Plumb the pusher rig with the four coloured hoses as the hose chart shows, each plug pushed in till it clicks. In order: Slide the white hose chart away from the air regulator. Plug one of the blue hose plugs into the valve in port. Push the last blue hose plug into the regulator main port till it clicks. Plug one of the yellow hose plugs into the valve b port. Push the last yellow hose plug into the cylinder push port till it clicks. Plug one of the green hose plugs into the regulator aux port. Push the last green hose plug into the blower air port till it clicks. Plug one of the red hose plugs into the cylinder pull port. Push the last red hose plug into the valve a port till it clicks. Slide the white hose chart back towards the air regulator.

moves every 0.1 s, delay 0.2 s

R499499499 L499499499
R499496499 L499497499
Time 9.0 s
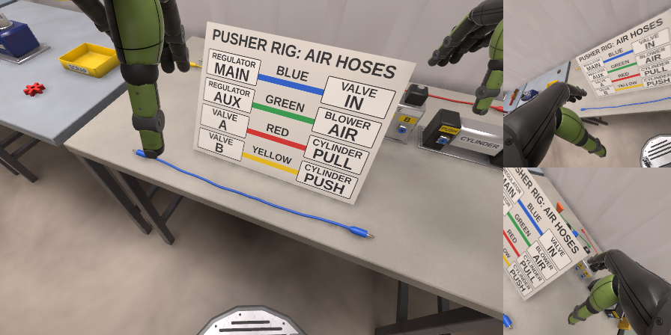C553 R575554330499600500498500600096t515488623i521606624m504606625r487607622l472604602e629545266 L482536296501600501502501400096t515512623i521394624m504394625r487393622l472396602e405495272

R499490499e500492500 L499491499e500492500
R498483500e500483500 L498483499e499483500
R498477500e500478500 L498477499e500478500
R499473499e499477502 L499474500e500478499
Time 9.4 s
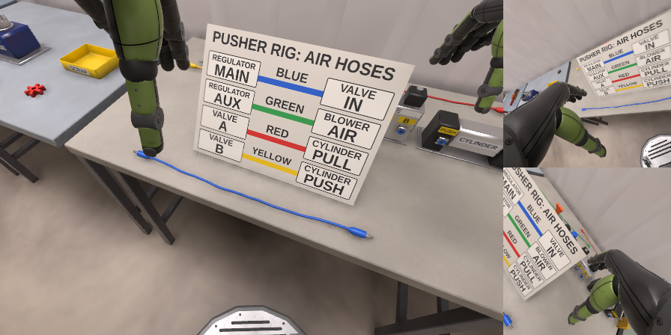C553 R575553330499600500498500600096t515488623i521606624m504606625r487607622l472604602e628544266 L482535296500600500502500400096t515512623i521394624m504394625r487393622l472396602e405495272

R499475499e499479502 L499476500e501479499
R499478499e500480501 L499478499e500480500
R499480499e500480500 L499480499e500480500
R499480499e500480499 L499481499e500481500
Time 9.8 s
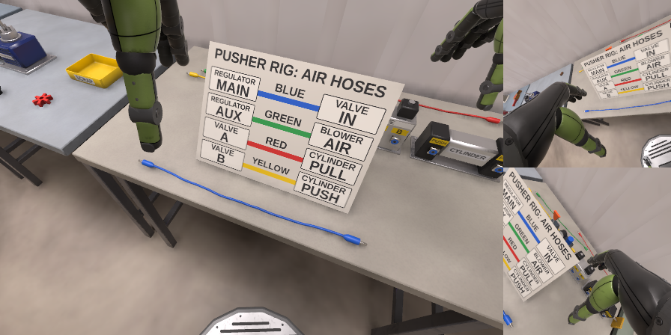C553 R575552330499600500498500600096t515488623i521606624m504606625r487607622l472604602e628544266 L482534296501600500502500400096t515512623i521394624m504394625r487393622l472396602e405495272

R499480499e500481500 L498481498e500481500
R499480499e500481500 L498480498e499481501
R498484499e501481498 L498484499e499481501
R498491498e501488497 L499492499e499487501
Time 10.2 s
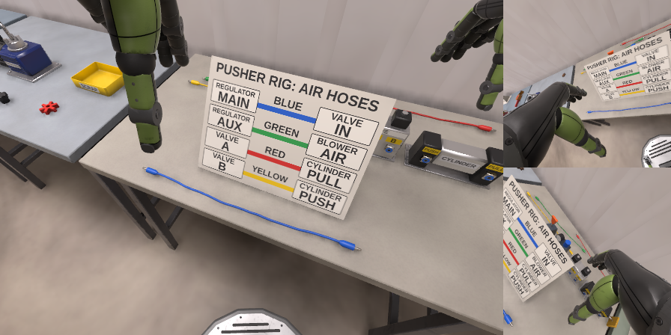C553 R575552330499600500498500600096t515488623i521606624m504606625r487607622l472604602e628544266 L482534296501600500502500400096t515512623i521394624m504394625r487393622l472396602e405495272

R499497498
hold
hold
hold
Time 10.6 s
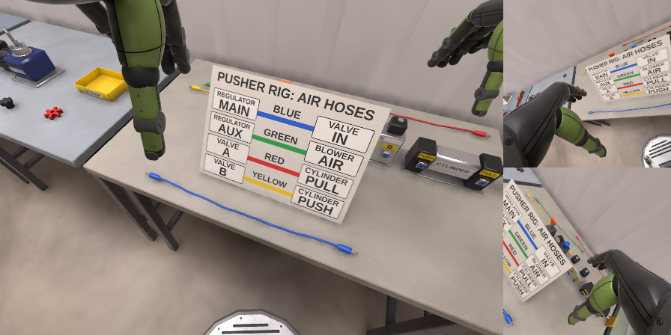C553 R575554330499600500498500600096t515488623i521606624m504606625r487607622l472604602e629545265 L482536296500600500502500400096t515512623i521394624m504394625r487393622l472396602e405495272

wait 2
Li501500500r500513502l500503502
Li502500500m501500500r501546492l502524507
Lm502500500r502561468l506556494
Li502500500r502550450l507561465
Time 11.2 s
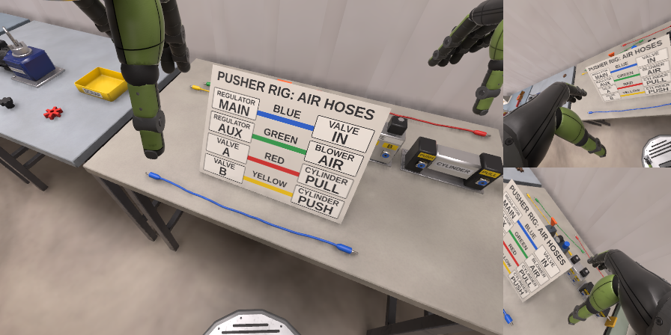C553 R575554330499600500498500600096t515488623i521606624m504606625r487607622l472604602e629545265 L482536296501600500502500400096t515512623i522395624m504394625r488401623l472398603e405495272

Lr501521456l504539454
Lr501505475l502510464
Ll500500488
Lr501500496l501500497
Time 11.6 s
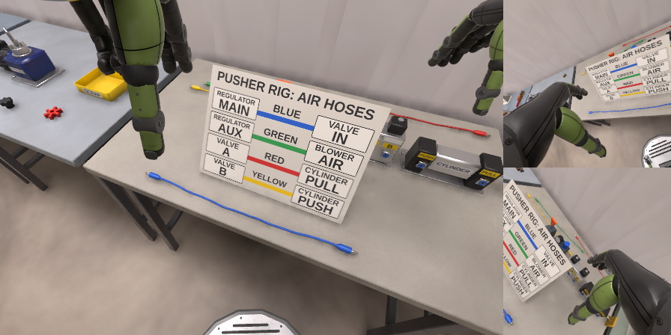C553 R575554330499600500498500600096t515488623i521606624m504606625r487607622l472604602e629545265 L482536296500600500502500400096t515512623i524395624m506394625r489460570l478462565e405495272

Ll501500498
Ri501500500r500487501l500497502
Ri502500500m501500500r500460494l502476507
Rm502500500r502439468l506444494
